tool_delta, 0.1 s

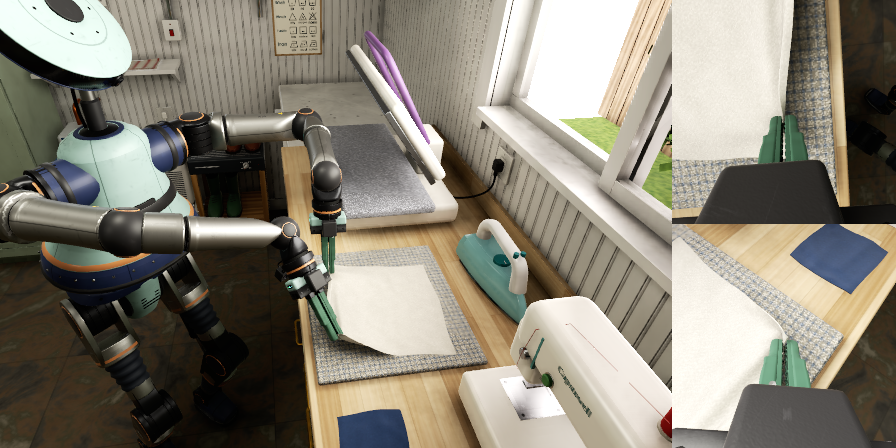R 4 704 605, 46 74 -49, -74 1 -68, 3. L -11 704 804, 3 97 -24, -99 -1 -14, 2. Camera 1662, 1 58 81, 100 -1 0

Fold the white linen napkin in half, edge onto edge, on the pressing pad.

R500525454500500500503 L496536464500500500498
